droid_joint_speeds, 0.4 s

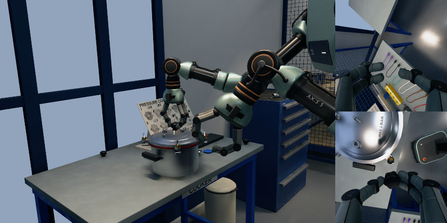R joints 41 -9 67 -7 -108 -159, 613 -165 260, 0 0 -100, -95 30 0, 26, tips 0 -21 145, 12 22 146, -12 22 146. L joints -12 28 141 19 -90 22, 439 281 319, 58 0 -81, -81 0 -58, 25, tips 0 22 130, 12 -20 131, -12 -20 130. Torso joints 943. Base. Camera 368 983 556, 22 -95 -20, -97 -22 -4

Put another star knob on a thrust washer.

[-0.02, 0.01, -0.19, 0.01, 0.21, 0.00, 0.91, 0.000, 0.000, 0.000, 0.000, 0.000, 0.000, 0.000, 0.000, 0.000, 0.01, -0.02, -0.01, -0.01, -0.01, -0.02, 0.80, 0.000, 0.000, 0.000, 0.000, 0.000, 0.000, 0.000, 0.000, 0.000, 0.000, 0.000, 0.000, 0.000]
